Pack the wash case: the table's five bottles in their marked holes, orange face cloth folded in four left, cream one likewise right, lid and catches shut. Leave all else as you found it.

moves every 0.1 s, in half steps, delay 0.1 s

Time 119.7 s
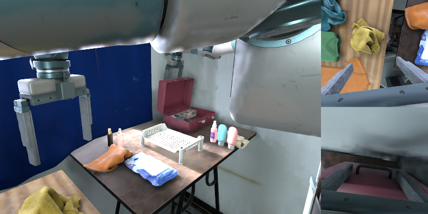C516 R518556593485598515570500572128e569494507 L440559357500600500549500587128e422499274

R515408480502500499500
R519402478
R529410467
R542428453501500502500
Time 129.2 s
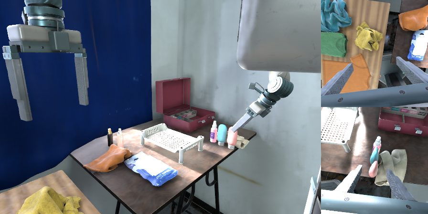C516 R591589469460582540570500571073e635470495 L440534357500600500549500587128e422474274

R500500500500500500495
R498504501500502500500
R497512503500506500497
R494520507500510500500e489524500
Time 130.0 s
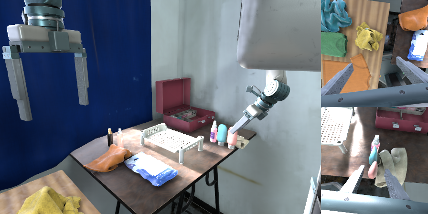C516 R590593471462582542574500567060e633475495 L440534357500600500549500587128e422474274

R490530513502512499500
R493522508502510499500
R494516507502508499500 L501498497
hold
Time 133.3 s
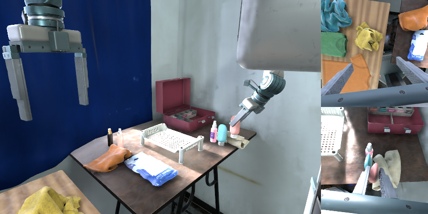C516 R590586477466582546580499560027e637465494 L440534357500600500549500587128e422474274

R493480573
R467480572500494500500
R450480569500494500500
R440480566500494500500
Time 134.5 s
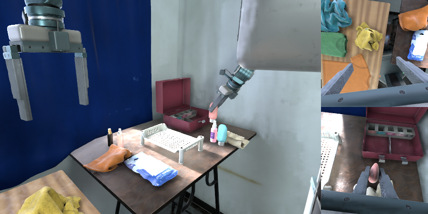C516 R569578510462582543574500567027e641452492 L440534357500600500549500587128e422474274

R426494555
R425496553501496502500
R426496555503496501500
R428496554502496499500
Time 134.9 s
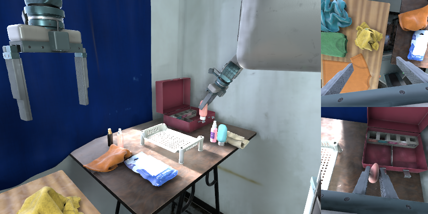C516 R557578519461582542573500568027e637456495 L440534357500600500549500587128e422474274

R428496554502496499500
R426496555500496500500
R426498555
R429498556
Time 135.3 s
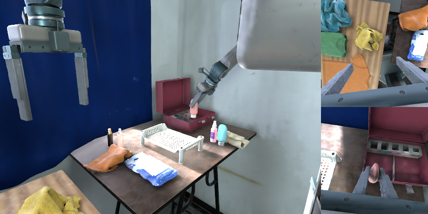C516 R545578528460582541571499570027e633462497 L440534357500600500549500587128e422474274

R429498556501498502500
R430500558
R432502559e446538517
R433502561
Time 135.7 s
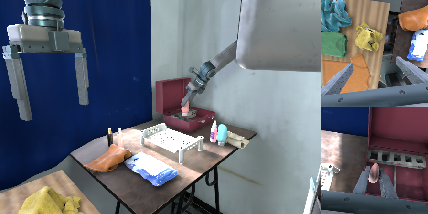C516 R533578538460582540570500571027e626469499 L440534357500600500549500587128e422474274

R431500562
R431502562
R435504560
R443514550
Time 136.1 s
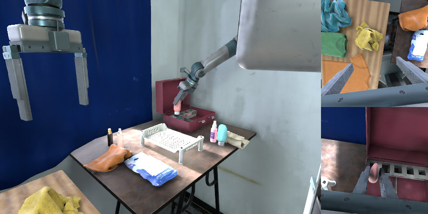C516 R522579548459582540570500571027e617475502 L440534357500600500549500587128e422474274

R458526539
R473532523
R486532513
R495520504
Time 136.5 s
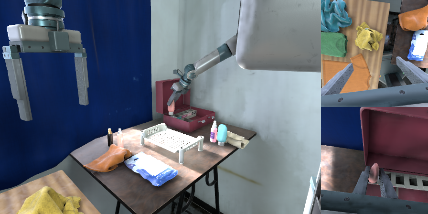C516 R514583556459582540570500571027e608480503 L440534357500600500549500587128e422474274

hold
hold
hold
R501498497
R503502497
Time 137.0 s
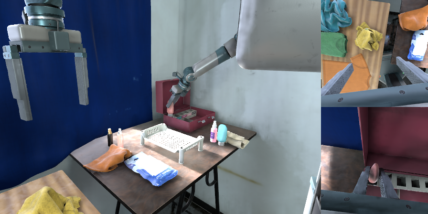C516 R513586557459582541570500571027e607482503 L440534357500600500549500587128e422474274

R503506497
R502510495
R500512496
R500512496
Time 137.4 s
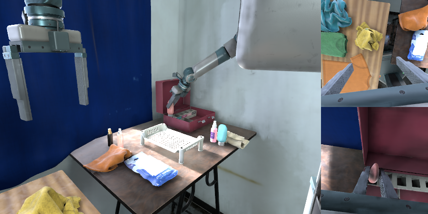C516 R513587557459582541570500571027e606483503 L440534357500600500549500587128e422474274

R501512497
R501512497
R501512497
R501512497
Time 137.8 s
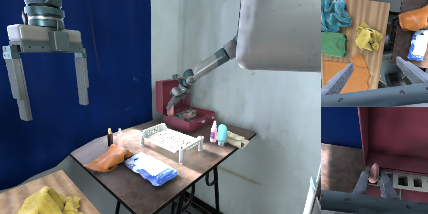C516 R513590557459582540570500571027e605485503 L440534357500600500549500587128e422474274

R503512497
R503512497
R501512497
R501512497
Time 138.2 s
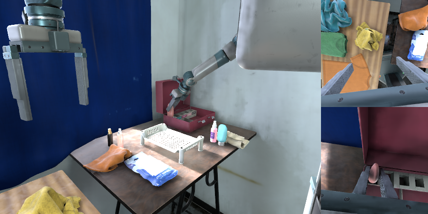C516 R513593557459582541570500571027e605486503 L440534357500600500549500587128e422474274

R500512496
R500512496
R501510497
R501510497
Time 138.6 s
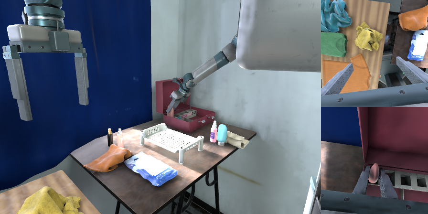C516 R513595556459582540570500571027e604488503 L440534357500600500549500587128e422474274

R501510497
R501512497
R501512497
R501512497
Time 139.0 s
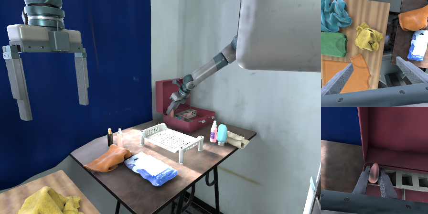C516 R513597557459582541570500571027e603489502 L440534357500600500549500587128e422474274

R500512496
R501512497e485506500
R501496497e496502500
hold
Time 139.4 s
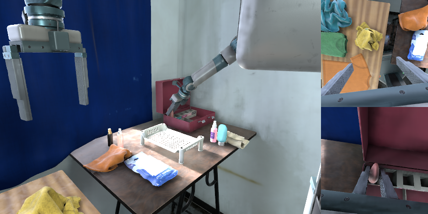C516 R513599557459582541570500571027e602490502 L440534357500600500549500587128e422474274

hold
hold
hold
hold
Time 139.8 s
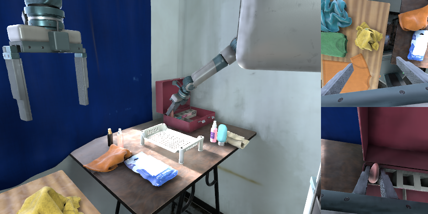C516 R513599557459582540570500571027e602490502 L440534357500600500549500587128e422474274

R501496497500500500514
R500496496500500500508
hold
hold
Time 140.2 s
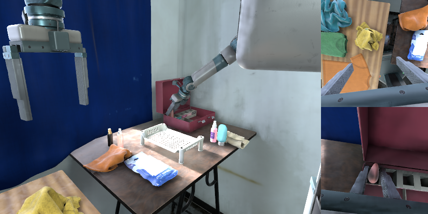C516 R513599557459582540570500571035e602490502 L440534357500600500549500587128e422474274

R501498497
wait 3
R507484490
R515470485502500499504
R524452476
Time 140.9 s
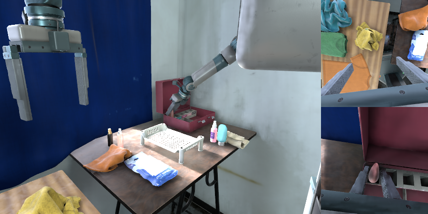C516 R513599556459582540570500571035e602490502 L440534357500600500549500587128e422474274

R533440466500500500505
R540434458
R548432450500498500508
R553432443
